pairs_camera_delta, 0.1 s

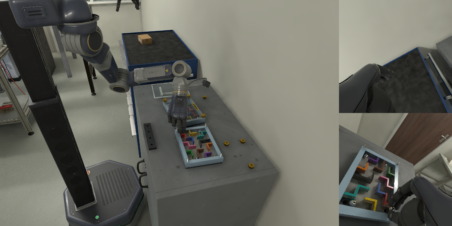R 51 64 902, 0 80 60, -12 60 -79, 6, tips 14 34 125, 24 55 126, 7 55 125, -10 41 59, -21 41 54. L -233 -586 1217, 0 80 60, -90 26 -36, 96, tips 15 12 123, 21 -106 124, 4 -106 125, -13 -107 122, -28 -104 102. Base. Camera 643, 0 -80 -60

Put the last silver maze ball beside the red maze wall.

R: position x=+1 y=+2 z=+1 rotation rx=+0.1 ry=+0.0 rz=-0.1 grip=-6 thumb thumb_x=+1 thumb_y=+7 thumb_z=-2 index index_x=-1 index_y=-4 index_z=-2 middle middle_x=+0 middle_y=-3 middle_z=-1 ring ring_x=+0 ring_y=+0 ring_z=+0 little little_x=+1 little_y=-1 little_z=+1 | L: position x=+0 y=+0 z=+0 rotation rx=+0.1 ry=+0.0 rz=+0.0 | base forward=+0 left=+0 turn_left=+0.0
